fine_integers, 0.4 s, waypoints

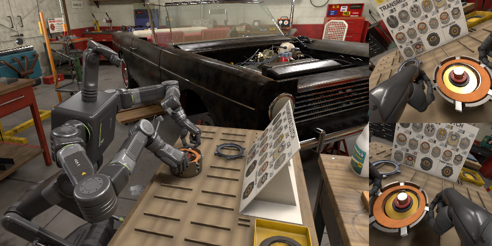R 456 -132 63, 10 33 -94, 96 -30 0, 0, tips 16 42 106, 19 52 107, 7 44 68, -10 41 61, -21 40 55. L 487 27 61, -4 -29 -96, -99 12 1, 0, tips 17 -42 106, 19 -50 107, 7 -43 69, -10 -41 61, -21 -41 55. Base. Camera 589 -1014 642, -11 91 -40, 99 11 -3
45591,-13229,6334,-23370,-17226,-4070,0,1632,4182,10588,1909,5238,10728,651,4360,6814,-973,4109,6056,-2128,4032,5537,48695,2673,6086,19219,-21733,2777,0,1672,-4203,10614,1941,-5039,10723,663,-4339,6850,-978,-4088,6060,-2096,-4061,5470,0,0,0

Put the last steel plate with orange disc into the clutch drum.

45642,-12981,5617,-23336,-17269,-4082,0,1750,4216,10538,1878,5190,10710,640,4356,6870,-984,4040,6127,-2143,4017,5596,48586,2439,5399,19170,-21772,2781,0,1745,-4331,10535,1974,-4879,10649,661,-4340,6841,-982,-4090,6052,-2086,-4066,5462,-3,-5,0
